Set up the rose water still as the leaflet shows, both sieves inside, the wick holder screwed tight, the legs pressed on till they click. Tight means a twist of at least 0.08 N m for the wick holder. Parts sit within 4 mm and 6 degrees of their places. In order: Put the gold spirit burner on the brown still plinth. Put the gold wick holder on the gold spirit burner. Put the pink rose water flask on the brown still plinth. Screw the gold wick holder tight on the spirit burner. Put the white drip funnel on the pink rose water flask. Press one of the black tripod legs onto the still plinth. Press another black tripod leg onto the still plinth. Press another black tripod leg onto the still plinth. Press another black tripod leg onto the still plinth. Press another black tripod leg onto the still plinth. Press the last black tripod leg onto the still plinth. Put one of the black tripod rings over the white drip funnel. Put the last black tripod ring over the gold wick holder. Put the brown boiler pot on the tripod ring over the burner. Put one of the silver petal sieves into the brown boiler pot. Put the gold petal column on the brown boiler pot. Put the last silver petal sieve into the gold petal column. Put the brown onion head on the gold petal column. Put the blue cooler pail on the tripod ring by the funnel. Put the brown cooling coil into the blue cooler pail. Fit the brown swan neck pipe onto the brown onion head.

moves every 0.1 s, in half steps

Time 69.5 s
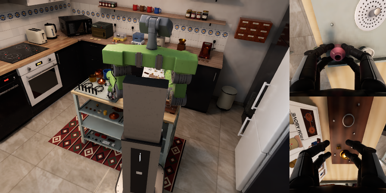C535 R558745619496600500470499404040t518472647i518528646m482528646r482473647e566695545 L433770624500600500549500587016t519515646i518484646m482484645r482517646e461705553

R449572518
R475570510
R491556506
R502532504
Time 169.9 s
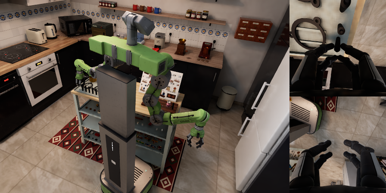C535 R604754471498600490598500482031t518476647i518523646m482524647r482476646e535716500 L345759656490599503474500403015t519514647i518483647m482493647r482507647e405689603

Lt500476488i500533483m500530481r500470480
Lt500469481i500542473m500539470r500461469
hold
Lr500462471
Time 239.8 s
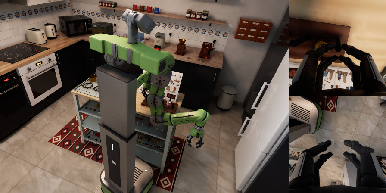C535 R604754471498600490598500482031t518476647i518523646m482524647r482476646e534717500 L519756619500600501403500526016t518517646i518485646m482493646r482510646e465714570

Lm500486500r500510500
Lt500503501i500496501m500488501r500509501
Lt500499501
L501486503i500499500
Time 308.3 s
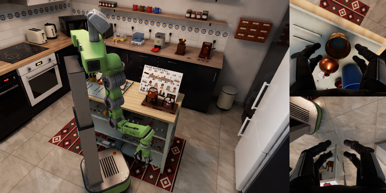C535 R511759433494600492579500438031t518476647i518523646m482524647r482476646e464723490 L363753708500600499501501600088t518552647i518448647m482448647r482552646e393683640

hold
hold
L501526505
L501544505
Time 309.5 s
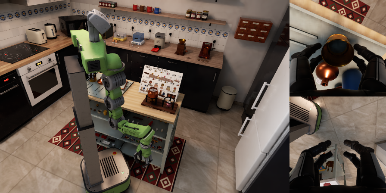C535 R511759433494600492579500438031t518476647i518523646m482524647r482476646e464723490 L363762708499600500501500600079t518546647i518452647m482452647r482547646e393685641

Li500512500m500512500r500488500
Lt500494500i500512500m500512500r500489500
Lt500502500i500506500m500506500r500494500
Lt500493499i500518498m500518498r500483498
Lt500484497i500529494m500529494r500471494
Lt500481497i500530493m500530493r500468493
Li500529494
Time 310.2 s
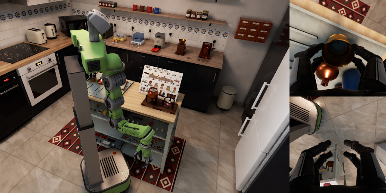C535 R511759433494600492579500438031t518476647i518523646m482524647r482476646e464723490 L363762708499600500501500600068t519543647i518459647m482460646r482542646e393686641

Lm500528494
Li500528494
hold
L499502506
L500486504
L500464504
L506436506
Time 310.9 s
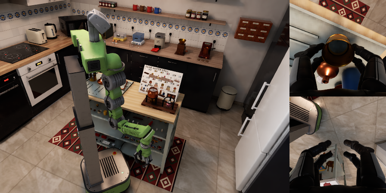C535 R511759433494600492579500438031t518476647i518523646m482524647r482476646e464723490 L363758708499600500501500600068t519543647i518459647m482460647r482542647e393685640

L514414504
L531398503
L551394501501500498500
L575402499505506499500
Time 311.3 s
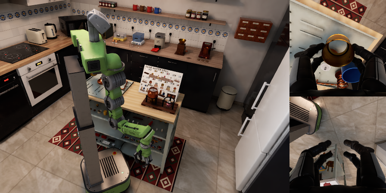C535 R511759433494600492579500438031t518476647i518523646m482524647r482476646e464723490 L369738707499600501501499600068t519543647i518459647m482460647r482542647e397681637

L594414496511514502500
L610434492515520502500
L618448490517520503500
L626464490517520503500
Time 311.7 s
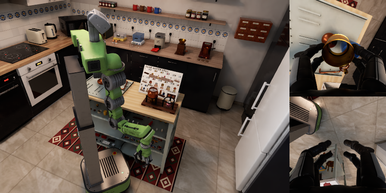C535 R511759433494600492579500438031t518476647i518523646m482524647r482476646e464723490 L390723705498599513513488598068t519543647i518459647m482460647r482541647e408683628

L628474489517518503500
L629482485516518500500
L629486480516518500500
L628488475515518502500
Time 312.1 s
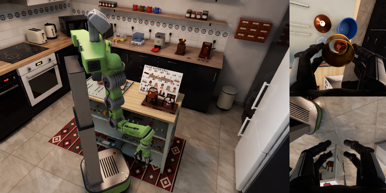C535 R511759433494600492579500438031t518476647i518523646m482524647r482476646e464723490 L416717701498597526525476594068t519543647i518459647m482460647r482541647e418688617

L627488468513518501500
L626488462508520495500
L622490457499520490500
L619492455490520485500
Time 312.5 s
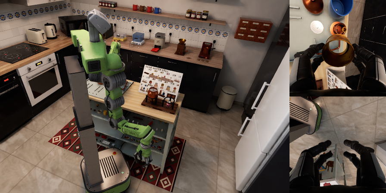C535 R511759433494600492579500438031t518476647i518523646m482524647r482476646e464723490 L441714693503595532537469588068t519543647i518459647m482460647r482541647e424690609

L617494450487520483500e516488474
L614496443485522482500e514488473
L611496437485522482500e512494472
L609496433485520482500e513498475
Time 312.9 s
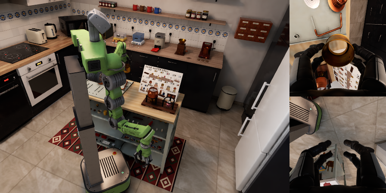C535 R511759433494600492579500438031t518476647i518523646m482524647r482476646e464723490 L465712681518596522546472584068t519543647i518459647m482460647r482541647e428689607

L610496431485520482500e514500478
L606498429483522482500
L605500428483522482500
L604502425484524483500
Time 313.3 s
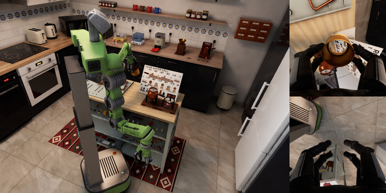C535 R511759433494600492579500438031t518476647i518523646m482524647r482476646e464723490 L487711665531595508555475580068t519543647i518459647m482460647r482541647e432689605

L603502422485524486500
L601500419491524499500
L600500413498522515500
L597502409503524525500
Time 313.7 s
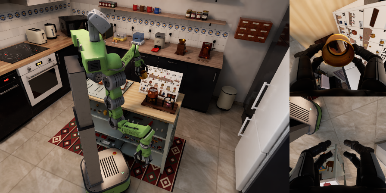C535 R511759433494600492579500438031t518476647i518523646m482524647r482476646e464723490 L507710647531595497567480571068t519543647i518459647m482460647r482541647e440688603

L595504406506526529500
L590508405508528533500
L585514407507530535500
L570524419505524526500
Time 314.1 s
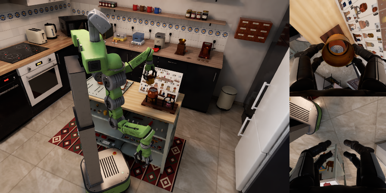C535 R511759433494600492579500438031t518476647i518523646m482524647r482476646e463723490 L525712627507600498583495556068t519543647i518459647m482460647r482541647e456678600

L556532436504516516500e543478468
L531538465e517498475
L513538487500502500500e500514484
L502528501e495518490
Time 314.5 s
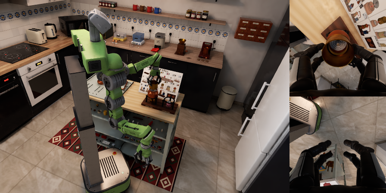C535 R511759433494600492579500438031t518476647i518523646m482524647r482476646e463723491 L532719617499600500587501549068t519543647i518459647m482460647r482541647e463676596

L501512505e494508491
Le495500492
hold
hold
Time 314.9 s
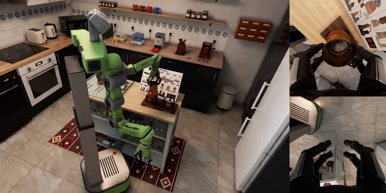C535 R511759433494600492579500438031t518476647i518523646m482524647r482476646e463723491 L532720618500600500587500549068t519543647i518459647m482460647r482541647e462677596

L503506502
R501500503 L506508501
L503510502
L502510504
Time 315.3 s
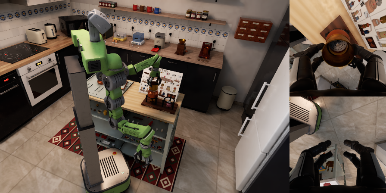C535 R511759433494600492579500438031t518476647i518523646m482524647r482476646e463723491 L532721617500600500587500549068t519543647i518459647m482460647r482541647e463678596

L502512504
L502512504
L502512504
L501514503
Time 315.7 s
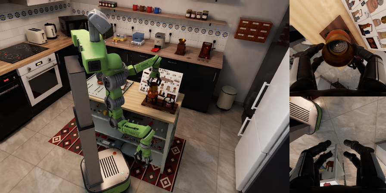C535 R511759433494600492579500438031t518476647i518523646m482524647r482476646e463723491 L532723617500600500587500549068t519543647i518459647m482460647r482541647e462679596

L502512504
L502512504
hold
L501506503
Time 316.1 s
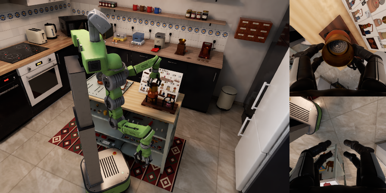C535 R511759433494600492579500438031t518476647i518523646m482524647r482476646e463723491 L533724618500600500587500549068t519543647i518459646m482460646r482541647e462680596

hold
L501506503499500502500
Li501528494m501528494r501468493
Li501528494m501528494r501468493
L502502504500500500500i501528494m501528494r501468493
Li501528494m501528494r501468493
Li501528494m501528494r501469493
Li501528494m501528494r501469493
L502504504t499485498i501524495m501524495r501473494
Lt500494500i500510499m500510499r500488499
Lt500501500i500499500m500499500r500501500
Lt500501500
Lt500502500i500499500m500499500r500502500
Lt500502500i500498500m500498500r500502500
Lt500504500i500495500m500495500r500504500
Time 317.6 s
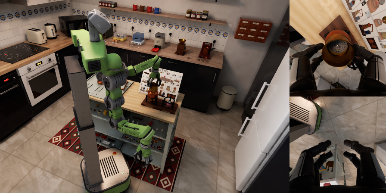C535 R511759433494600492579500438031t518476647i518523646m482524647r482476646e463723491 L532724618500600500587500549074t519546647i518456647m482457647r482545647e462680596

Lt500506500i500492500m500492500r500507500
Lt500503500i500494500m500494500r500505500
Li500497500
L501502503
L501484503
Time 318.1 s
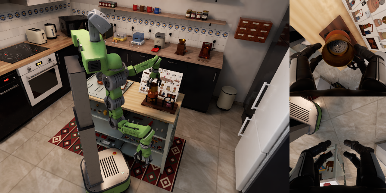C535 R511759433494600492579500438031t518476647i518523646m482524647r482476646e463723491 L532724618500600500587500549084t519550647i518450647m482450647r482550647e462680596

L502460504t500497500i500502500m500502500r500498500
L492442521500498500500t500491500i500507500m500507500r500493500
L475438541499494502500t500487500i500512500m500512500r500488500
L465458554501472503500t500490500i500512500m500512500r500488500
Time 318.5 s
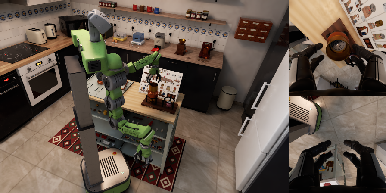C535 R511759433494600492579500438031t518476647i518523646m482524647r482476646e463723491 L530713621500600500586500551070t519542647i518456647m482456647r482544647e462673598

L464484555502448501500t500494500i500512500m500512500r500488500
L463506557503434502500t500492500i500512500m500512500r500488500
L458512561503430502500t500488500i500512500m500512500r500488500
L454518568503430502500t500491500i500507500m500506500r500493500
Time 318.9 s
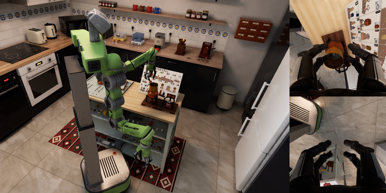C535 R511759433494600492579500438031t518476647i518523646m482524647r482476646e463723491 L521711632499600502557499582046t519531647i518470647m482470647r482530647e458674601

L449524572503428502500t500495498i500508498m500508498r500492498e469514509
L444528573503430502500t500499500i500501500m500501500r500499500e467514508
L439530573503430502500t500497499i500504499m500504499r500496499e465516507
L434532570504430500500t500489498i500513497m500513497r500487497e465514504
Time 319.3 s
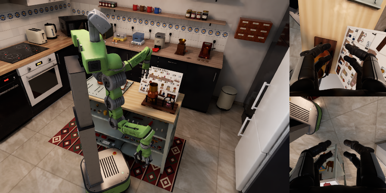C535 R511759433494600492579500438031t518476647i518523646m482524647r482476646e464723490 L509716647497600503510497599035t519526646i518475646m482475646r482525646e452678605

L432532566504430500500t500500501i500500501m500500501r500500501e461516502
L429532560506430501500t500499500i500503500m500503500r500497500e462518498
L426534556506430501500t500504502i500494502m500494502r500506502e461522495
L422536551504430500500
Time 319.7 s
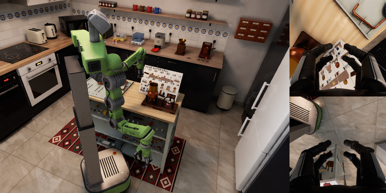C535 R511759433494600492579500438031t518476647i518523646m482524647r482476646e464723490 L494722659495600504460494592028t519523646i518479646m482479646r482521646e445682607

L417538548504430500500
L412538545506430501500e456522485
L411538539506430501500
L410538536506430501500
